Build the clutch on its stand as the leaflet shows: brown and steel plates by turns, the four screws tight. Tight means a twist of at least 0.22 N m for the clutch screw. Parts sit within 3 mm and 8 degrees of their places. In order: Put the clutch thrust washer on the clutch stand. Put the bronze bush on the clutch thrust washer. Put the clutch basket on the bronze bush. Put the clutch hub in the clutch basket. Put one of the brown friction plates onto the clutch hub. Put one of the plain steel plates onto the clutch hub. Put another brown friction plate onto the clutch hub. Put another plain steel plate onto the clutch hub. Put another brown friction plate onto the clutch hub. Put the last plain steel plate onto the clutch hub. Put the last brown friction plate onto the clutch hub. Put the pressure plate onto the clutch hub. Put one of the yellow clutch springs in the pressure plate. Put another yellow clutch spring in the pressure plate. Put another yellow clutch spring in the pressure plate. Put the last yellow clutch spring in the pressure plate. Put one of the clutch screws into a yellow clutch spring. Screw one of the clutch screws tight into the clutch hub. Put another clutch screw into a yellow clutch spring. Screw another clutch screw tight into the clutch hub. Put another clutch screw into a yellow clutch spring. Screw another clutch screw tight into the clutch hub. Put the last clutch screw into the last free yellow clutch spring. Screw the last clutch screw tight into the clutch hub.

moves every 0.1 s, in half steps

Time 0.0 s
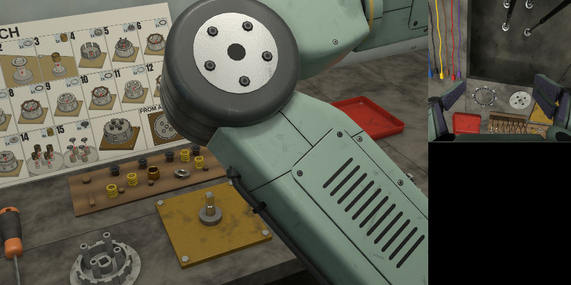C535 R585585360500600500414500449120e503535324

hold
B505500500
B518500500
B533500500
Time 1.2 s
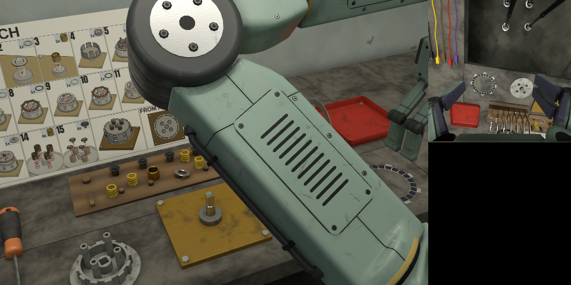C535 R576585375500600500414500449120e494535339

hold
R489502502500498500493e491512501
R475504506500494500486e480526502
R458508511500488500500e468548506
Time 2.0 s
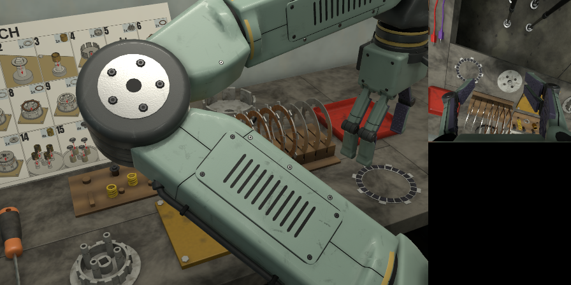C535 R557589380501600500425501434092e483547335

R417520521499478502491
R418520519501478503500
R418516519501478503492
R416514518500478500500
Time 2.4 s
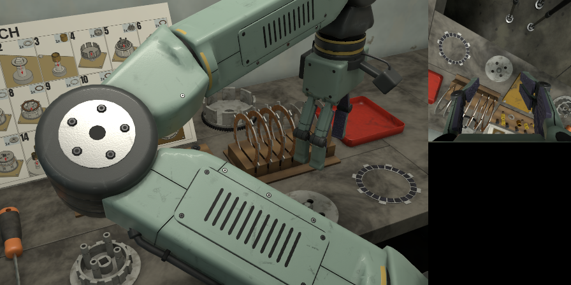C535 R539593384500600500437500422079e476553325

R418512519500478500493
R418514519499478502500
R420516517499478502500
R425516517502478501500
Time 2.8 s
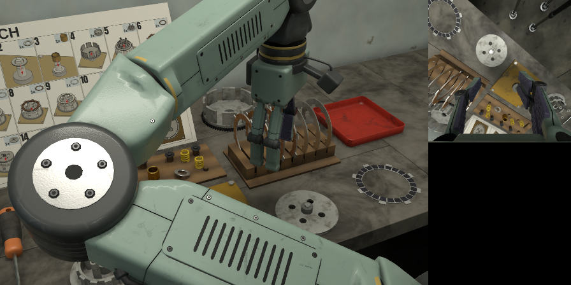C535 R522596388501600500451500413072e472558317

R435514518502482501500
R451510515501486503500
R470508509499490502503
R486502504499496502503
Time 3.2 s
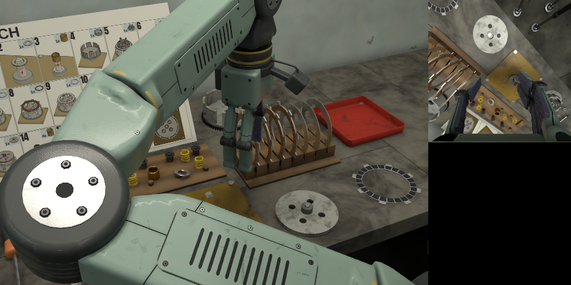C535 R512598390501600500459500409074e471560314

R497500501500500500503
R502500501502500501494
R500500500
hold
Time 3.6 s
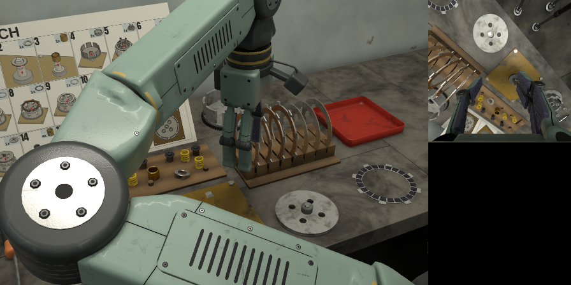C535 R512598391500600501459501409070e471560313

hold
hold
R497500503500496500500
R491502508500490500494
R484504511500480500500
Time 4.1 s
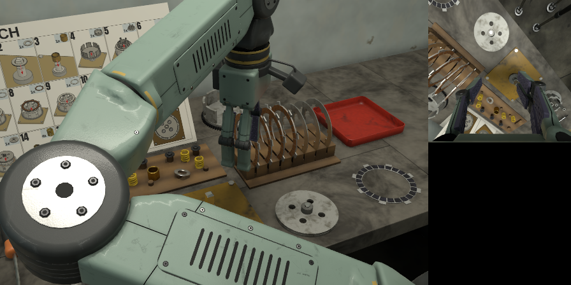C535 R511598391500600501462501407069e471560313

R478504516500474500492e504488499
R473506518500470500500
R470506520500466500497
R470506520500466500500
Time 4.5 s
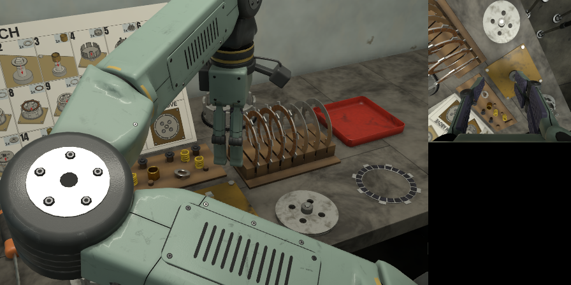C535 R506599395500600500483500401058e471558313

R470506521500466500497
R470506521500466500500
R468506521500466500500
R468506521502466501500
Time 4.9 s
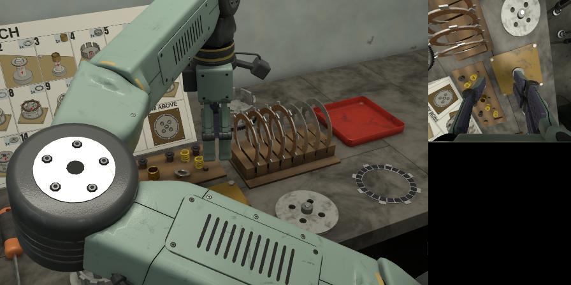C535 R499601400501600500509500400055e472557315

R467506523502466501495
R467508523500466500500
R469508523500466500500
R471516524499466502500
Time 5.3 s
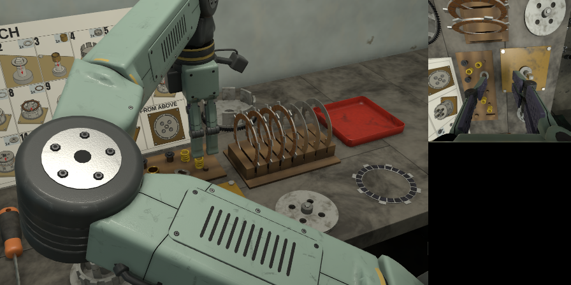C535 R492602405501600500534500406050e473556317

R473524525501466503497
R474536527502466501500
R475544530500466500500
R480548529500468500500
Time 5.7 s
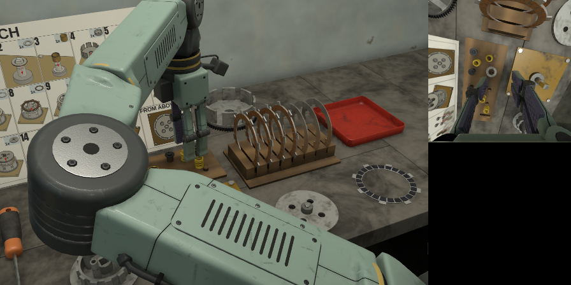C535 R486610410500600500557500418047e473559322

R483542524502472501500
R487532519502478501500
R492522512500486500503
R496512505500494500500
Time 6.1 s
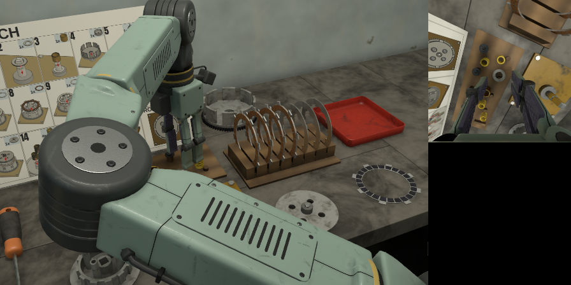C535 R484617415501600500570499428049e473562325

R499502502502498501497
hold
R500500500
hold
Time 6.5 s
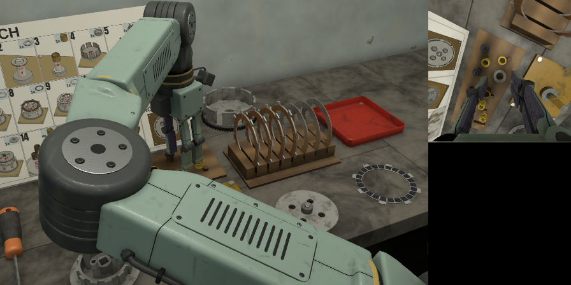C535 R483617415500600501570500429046e473562325

hold
hold
R501508498500498500500
R501518498497496501496
R499528497497494501500
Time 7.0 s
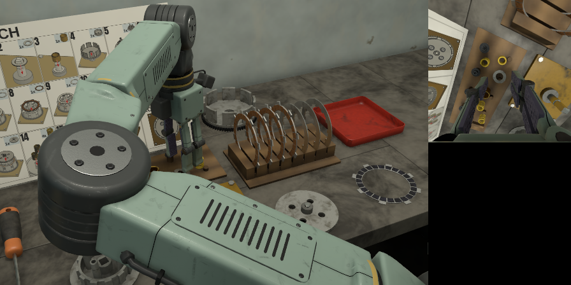C535 R483619414500600500571500430044e473562325

R498532499500494500500
R498532499500494500500
R500524500
R501516498
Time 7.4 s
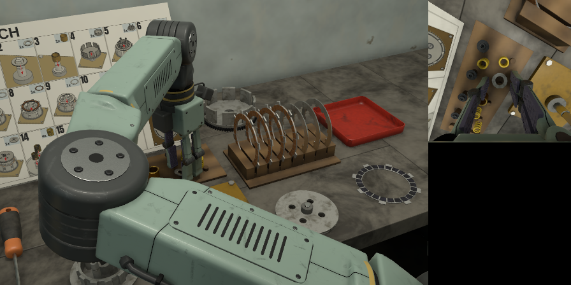C535 R483625414500600499574500433042e472565325

R499510497
hold
hold
hold
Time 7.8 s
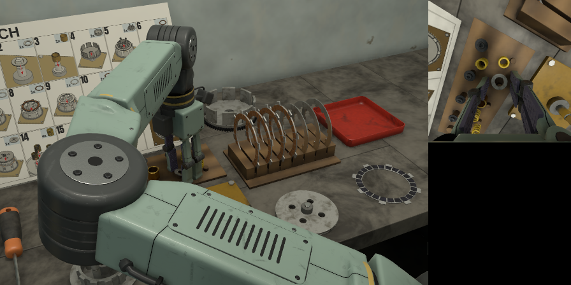C535 R483627414500600499574500433042e472566325

R500500500500500500485
hold
hold
hold
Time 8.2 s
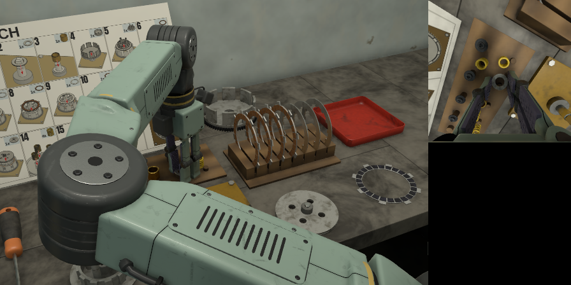C535 R483627414500600499574500433030e472566325

hold
R500500500500500500496
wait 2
R500488500
R500476500
R502460494503500499500
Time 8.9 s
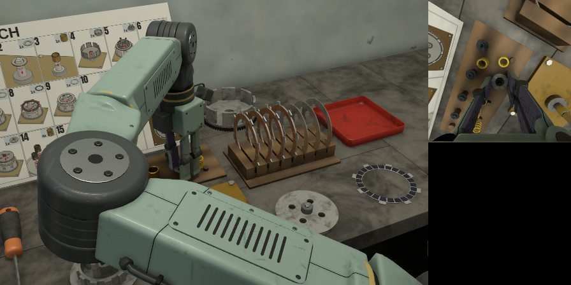C535 R483624414500600500574500433030e472564325

R506450483506500496500
R510450465509500492500
R514458452513500487500
R521466437518500483500
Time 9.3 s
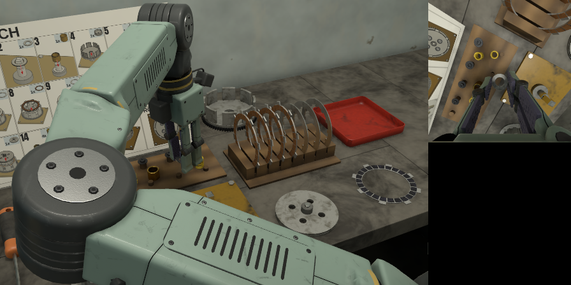C535 R485614407505600507574501433030e470561314

R526474429521500482500
R527480427519500481500
R527486433514500484500
R524496443510500489500
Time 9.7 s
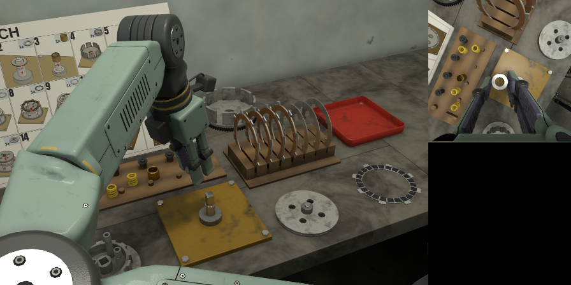C535 R491609392516596521575502433030e468566291

R522504455504502493500
R518508464
R517510470501500498500
R513508479
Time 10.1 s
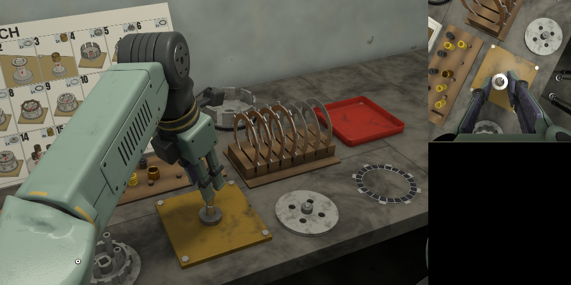C535 R495611384519595523574502433030e469569282

R509504486
R504502493
hold
hold
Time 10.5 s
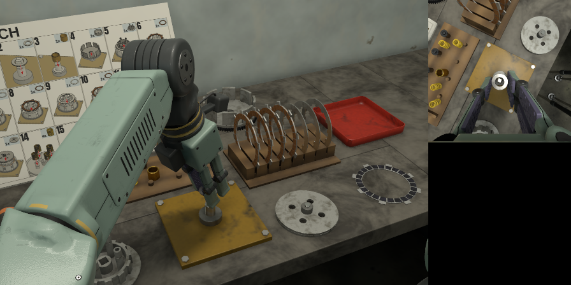C535 R496611382519595523574501433030e469570280

hold
R500502500
R502506501
R504510501
R502510501
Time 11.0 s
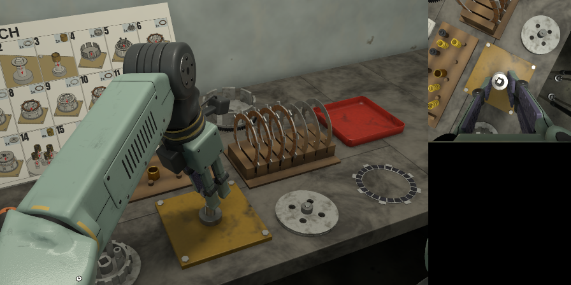C535 R496613382519595523574501433030e469570280

R500510500
R500510500
R500510500
R500510500
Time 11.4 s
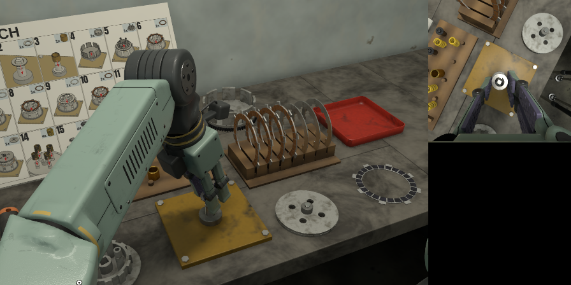C535 R496615382519595523574501433030e469571280

R500510500
R500510500
R500510500
R500510500
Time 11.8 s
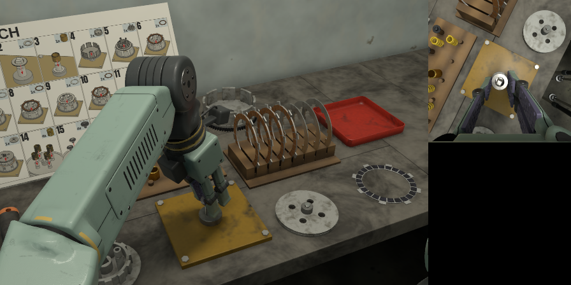C535 R496617382519595523574501433030e468572280

R500510500
R502510501
R502510501
R500510500
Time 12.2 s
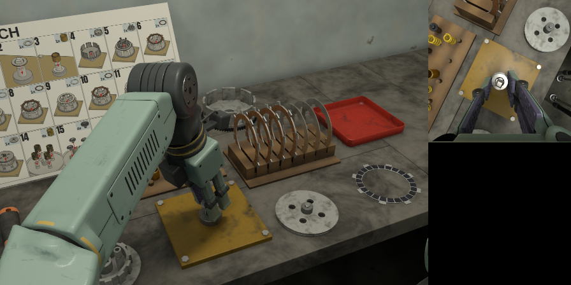C535 R496619382519595524574502433030e468573280

R500496500
hold
hold
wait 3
R501500498
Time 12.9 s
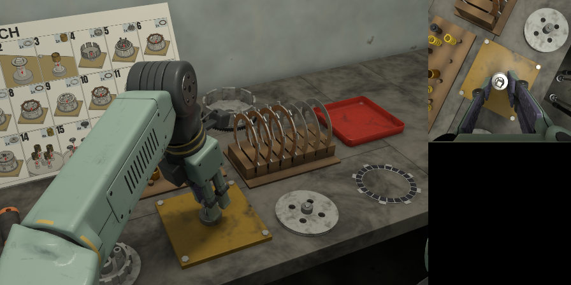C535 R496618382519595523574501433030e468573280

hold
R501502498
R500504500
R500506500
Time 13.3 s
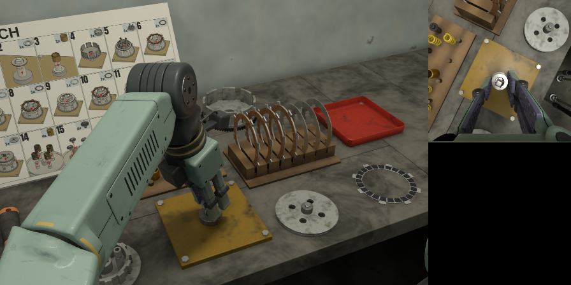C535 R496619382519595524574502433030e468573280

R500508500
R501510498
R501510498
R500498500
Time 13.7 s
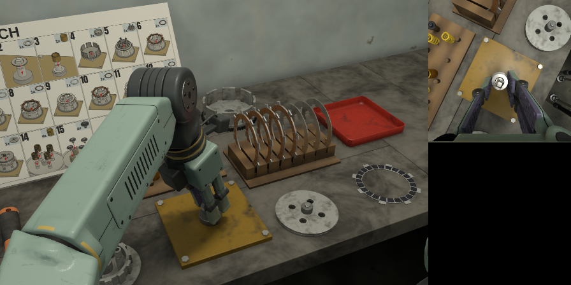C535 R496620382519595524574502433030e468574279

R500496500
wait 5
R501502498
hold
R501504498
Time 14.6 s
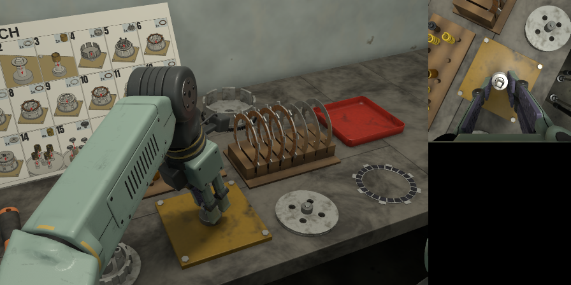C535 R496620382519595524574502433030e468574279

R501504498
R501504498
R501504498
R501506498
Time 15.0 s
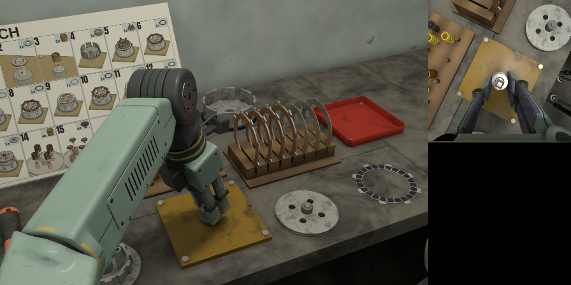C535 R496621382519595524574502433030e468574279

R500506500
hold
R501504498
hold
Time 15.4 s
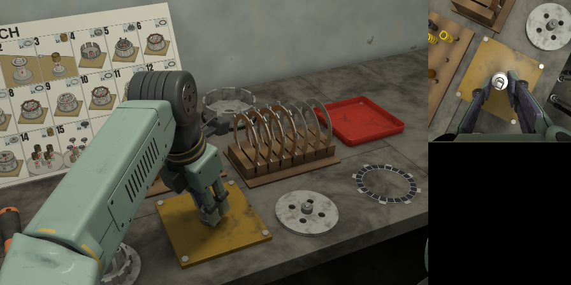C535 R496622382519595524574502433030e468574279

hold
hold
R500502500498500499514
R500502500498500499512
R500500500500500500500
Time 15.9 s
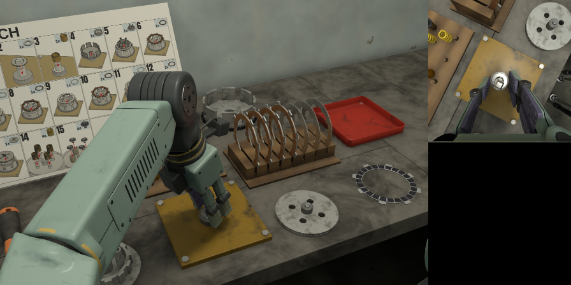C535 R496622382520595523574501433042e468574280

hold
hold
hold
R500488500
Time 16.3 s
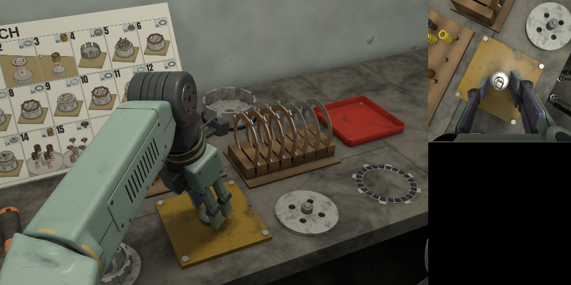C535 R496622382519595523574501433042e468574280

R500472500500500500503
R497456503
R493448508497496501496
R482454521492490504500
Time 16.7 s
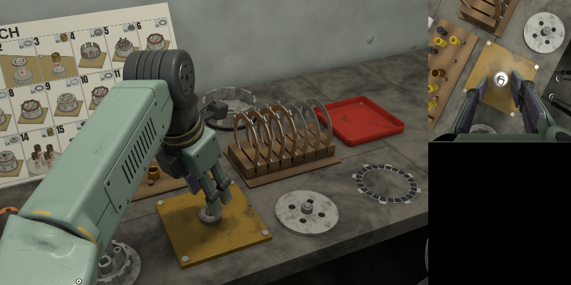C535 R495613383519596523575501434045e469570281

R471468537487484506493
R461484548485478508500
R454494554484476509500
R451498557484474511500
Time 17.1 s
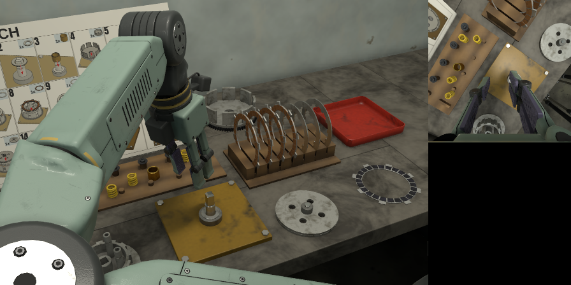C535 R488609392511598515584499446038e469561294

R449500557482472511500
R452504556484474511500
R455508552486476510503
R459514547489478509503
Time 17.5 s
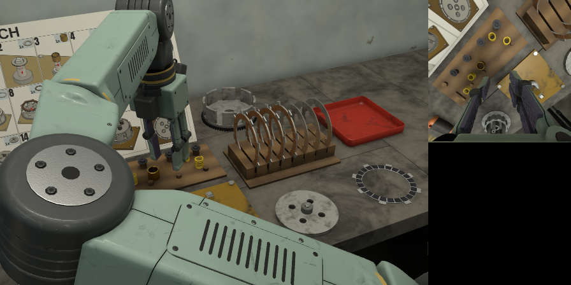C535 R477609404503600503593499463039e472556312

R465522541494480506503
R470530532497484503495
R477532526499488502500
R483526520502492501500
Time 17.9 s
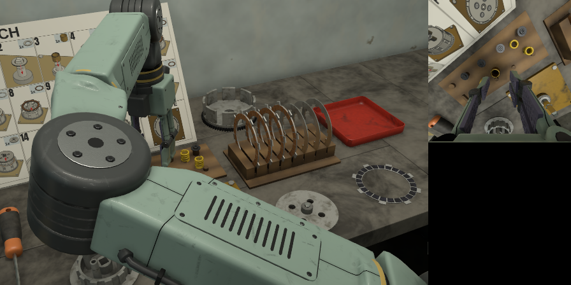C535 R471615412500600499597499474036e473558322

R490516511502494501500
R494508506
hold
hold
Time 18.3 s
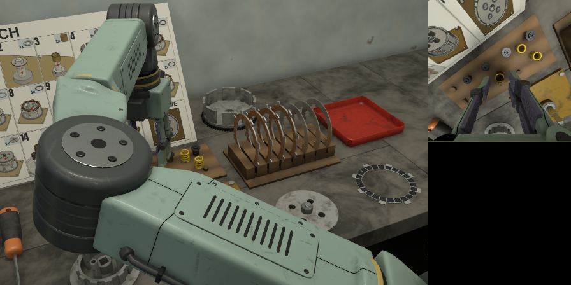C535 R469617414500600500597500477036e473560323

hold
R501504498500500500503
R501512498500500500503
R499522497500500500496
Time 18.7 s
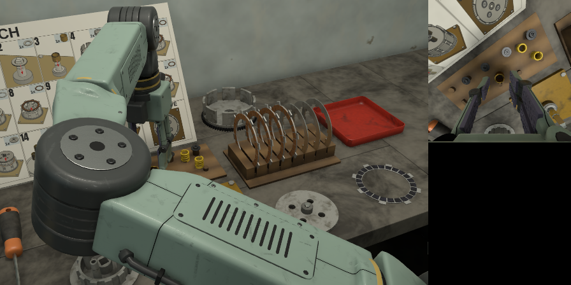C535 R469619413500600500597500477039e473560323

R499528497
R501528498
R500522500
R500514500
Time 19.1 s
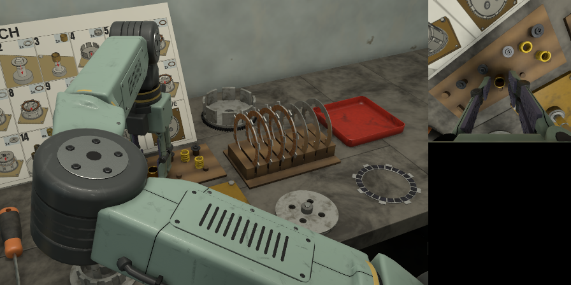C535 R469624413500600500597500477035e472563322

R500508500
R500504500
hold
hold
R500500500500500500483
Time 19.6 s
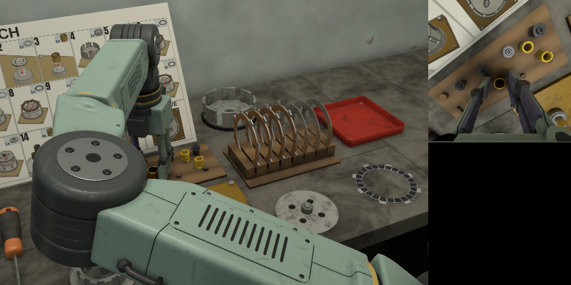C535 R469625413500600500597500477035e472563322

hold
hold
hold
hold
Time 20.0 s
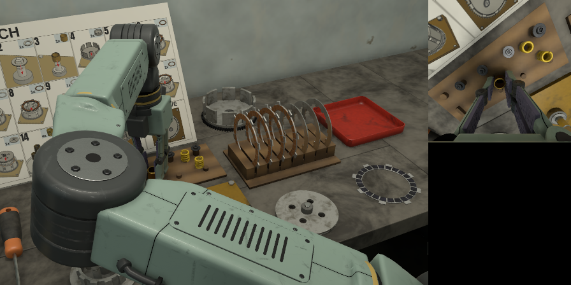C535 R469625413500600500597500477022e472563322

hold
R500500500500500500495
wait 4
R500488500
R502472501
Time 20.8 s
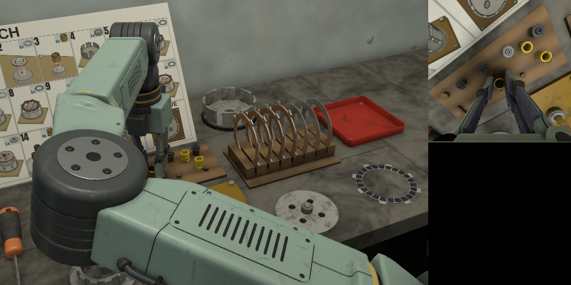C535 R469624413500600500597500477021e472563322

R506452496500502500500
R511442487500506500500
R525448470499514502500
R540460456500520500500
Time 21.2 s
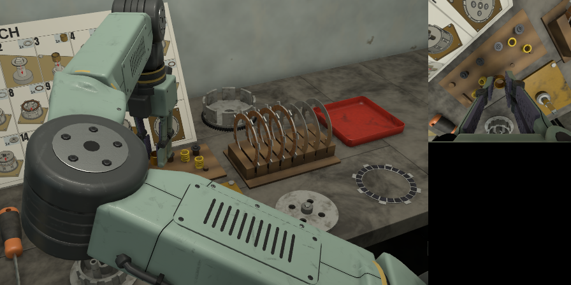C535 R473613409499600501595501470021e473557319

R552472446498524499500
R557480437498528499500
R560486436498528499500e492504449
R559488438499528497500e486524455
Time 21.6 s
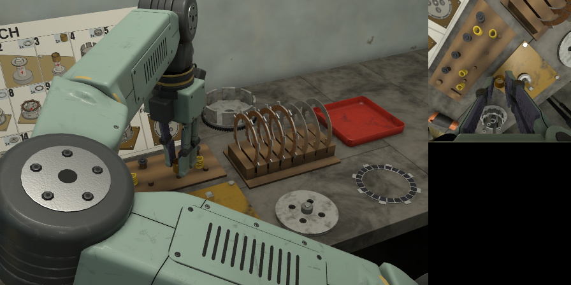C535 R486608396499600501588501452021e472554307

R553492444497526497500
R546496452496522499500
R539500460498516499500
R529504470499512497500
